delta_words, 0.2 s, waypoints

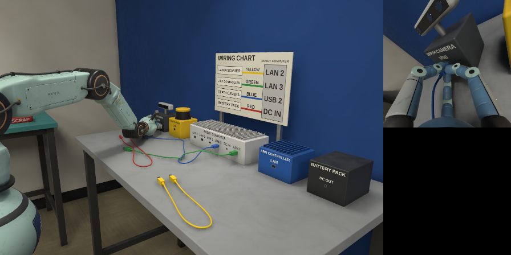R -187 339 1446, 28 11 95, 35 91 -21, 3, tips 0 -11 147, 3 2 142, -12 8 147. Base. Camera 381, 0 24 97, 100 0 0

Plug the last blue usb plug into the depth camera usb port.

R left 3 down 2 away 1 tipnear 1 cw 2 open 5t500497500i503501500m497501500 B500500500
